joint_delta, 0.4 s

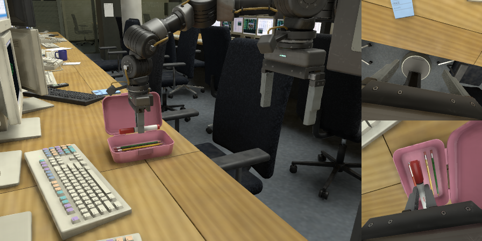R joints 91 36 -124 56 -61 19 -62, 613 -463 92, 0 0 -100, -7 -100 0, 16. L joints 129 -6 -128 106 -40 26 -159, 451 4 275, 0 0 -100, 0 -100 0, 110. Torso joints 735. Camera 883 427 461, -40 -85 -35, -90 43 0

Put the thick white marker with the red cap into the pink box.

R433474497436549505490494 L500500500501500499500500
